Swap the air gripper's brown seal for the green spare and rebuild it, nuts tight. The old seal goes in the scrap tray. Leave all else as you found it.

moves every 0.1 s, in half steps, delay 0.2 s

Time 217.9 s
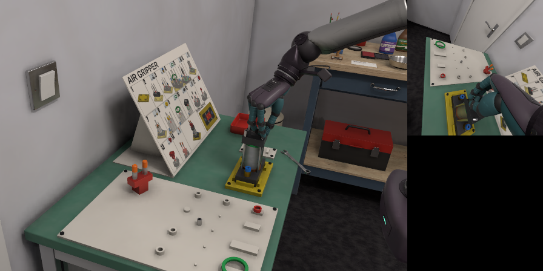C527 R547612469500600500423500436000t515538624i524553626m506553625r490542556l478542551e633519457

R500500500500350500500
R500500500500348500500
R500498500500366498500
R500496500500408498500
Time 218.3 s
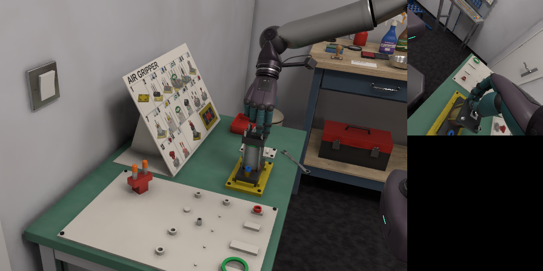C527 R546612469499600500493500400000t515538624i524553626m506553625r490542556l478542551e621530475

R500494500
hold
hold
R502496500
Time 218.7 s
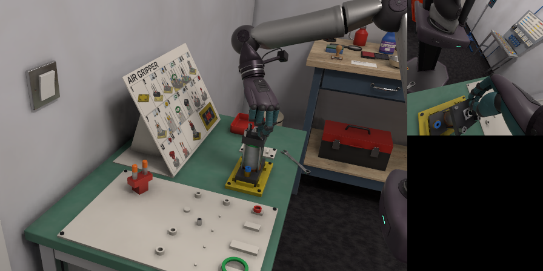C527 R546612469500600499541499409000t515538624i524553626m506553625r490542556l478542551e614535479

hold
hold
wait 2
R502498498500528500500
R502498498500556500500
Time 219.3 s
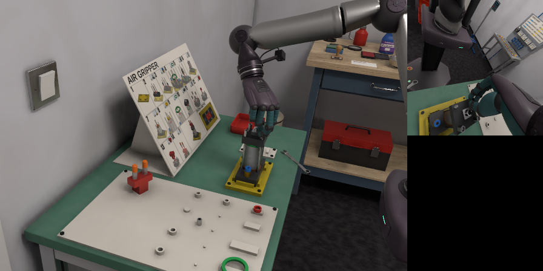C527 R546612469500600500542500409000t515539624i524554626m506553625r490542556l478542551e614535479

R502498498500580500500
R502498498500584500500t501508497i498494498m500497499r500501499
R502498498500564500500t500503499i499498499m500499499r500501500
Rt500499500i500501500m500501500r500499500
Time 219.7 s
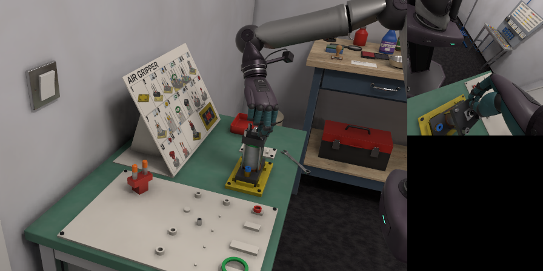C527 R546612469500600500515500401000t514538624i524553626m506553625r490542556l478542551e620531476

R502498500500516502500t501497500i500504500m500503500r500499500
Rt501496500i500506500m500505500
Rt501494500i500509500m500508500r500499504l501498502
Rt500497500i500508499m500506500l501498505
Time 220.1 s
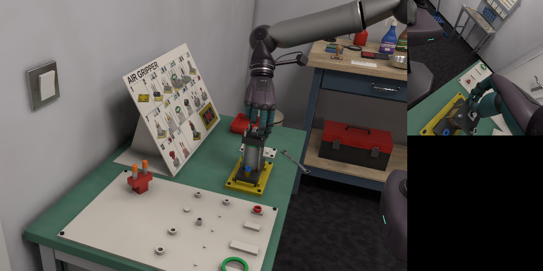C527 R546612469500600500493500400005t514536624i524556626m506555625r490542556l478542551e623529474

Ri500504500m500503500r500499508l500499504
R502498498500502500500i500499500l500499503
R502490498500518500500l500500502
R502480498500540500500r500500502
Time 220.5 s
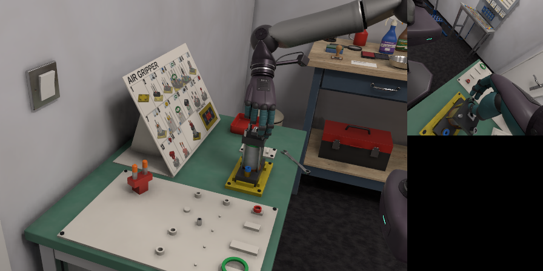C527 R546612469500600500492500400016t515532624i524564625m506562625r490540562l478540555e623528473

R502474498500574500500l500500502
R504474499500606500500r500500501
R504480499500628500500l500500502
R504488501500638500500
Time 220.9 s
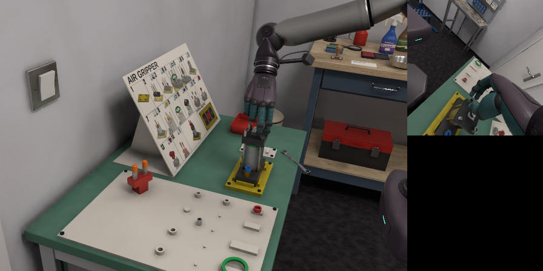C527 R546609469500600500468500405015t515532624i524561626m506562625r490540565l478539557e629523466

R504496501500640500500l501500501
R504498502500638502500
R504498501502626502500
R502498500502614502500
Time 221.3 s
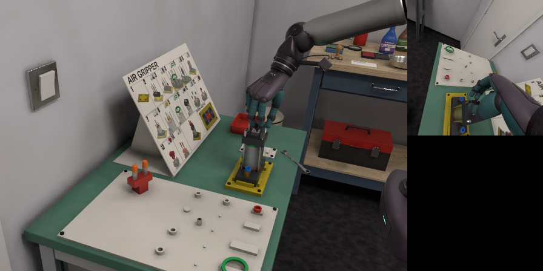C527 R547608469501600500412501452015t515532624i524561626m506562625r490540566l479539559e638516443

R502498500502602502500
R500498500502588502500
R500496498502578502500
R500496498500572502500
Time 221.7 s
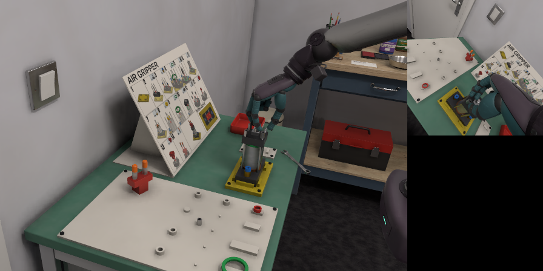C527 R547608469501600500401501513015t515532624i524561626m506562625r490540566l479539559e642515429

R500498498500570502500e501500474
R500498500500570502500
R500498500502570502500
R500498500502572500500
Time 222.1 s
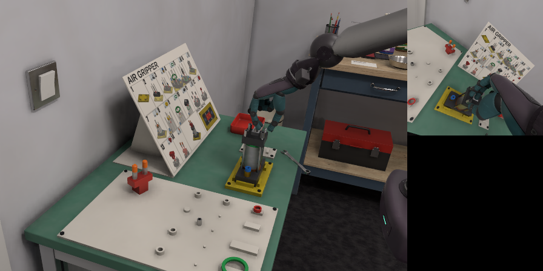C527 R547608468501600499414501551015t515532624i524561626m506562625r490540566l479539559e643515425

R500498502502576500500
R499496504502582502500
R497494506503588504500
R497492506503602504500
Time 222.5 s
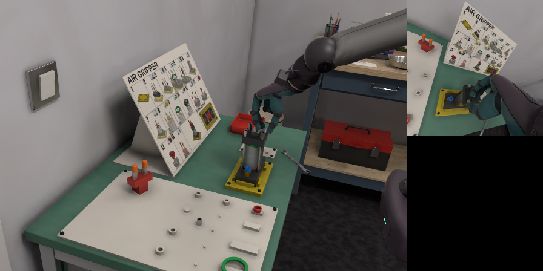C527 R547608468502600499440502580015t515532624i524561626m506562625r490540566l479539559e641515433

R497496506502620502500
R498500504502634500500
R500504502502642496500e362552585
R502510498501644496500
